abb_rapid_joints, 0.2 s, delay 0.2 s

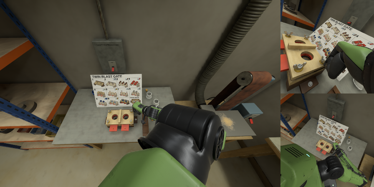R joints -33 36 114 -24 44, 379 -300 91, 34 8 -94, 93 -12 33, 0, tips 21 43 80, 18 43 123, 6 43 75, -10 40 66. Torso joints 890. Base. Head -49 52. Camera 99 -57 779, 41 -47 -78, -75 -66 0
MoveAbsJ [-32.5,35.7,113.5,-24.3,44.1], vmax, fine, tool0;
g_MoveTo 0.0;
Set_thumb [20.9,43.3,80.5];
Set_index [18.1,42.9,122.8];
Set_middle [6.2,43.3,74.7];
Set_ring [-10.0,40.2,66.3];
Set_torso [889.7];
Set_base [0.0,0.0,0.0];
Set_head [-48.7,51.6];

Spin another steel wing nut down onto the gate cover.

MoveAbsJ [-31.0,35.7,112.3,-24.3,44.0], vmax, fine, tool0;
Set_thumb [21.6,44.7,80.9];
Set_index [17.3,49.1,124.5];
Set_middle [6.2,43.3,74.6];
Set_ring [-10.0,40.2,66.2];
Set_base [0.1,0.0,0.0];
